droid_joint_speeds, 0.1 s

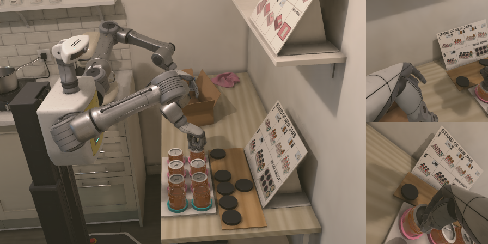R joints 113 12 -108 92 -106 70 -63, 536 104 82, 0 -8 -100, 99 -17 1, 0, tips 19 44 122, 20 58 124, 7 48 68, -11 47 60. L joints 93 110 -100 121 -88 36 -134, 500 361 228, 4 -34 -94, -99 -13 0, 55, tips 11 -2 134, 16 -100 136, 7 -47 80, -11 -44 71. Torso joints 718. Base. Camera 539 -1391 1101, -3 86 -50, 100 1 -5

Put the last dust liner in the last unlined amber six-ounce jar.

[-0.06, 0.07, -0.01, 0.15, -0.25, -0.14, 0.32, 1.00, 0.000, 0.000, 0.000, 0.000, 0.000, 0.000, 0.000, 0.000, 0.000, 0.000, 0.000, 0.000, 0.00, 0.00, 0.00, 0.00, -0.01, 0.01, 0.02, 0.46, 0.000, 0.000, 0.000, 0.000, 0.000, 0.000, 0.000, 0.000, 0.000, 0.000, 0.000, 0.000, 0.000, 0.000, 0.000, 0.00]
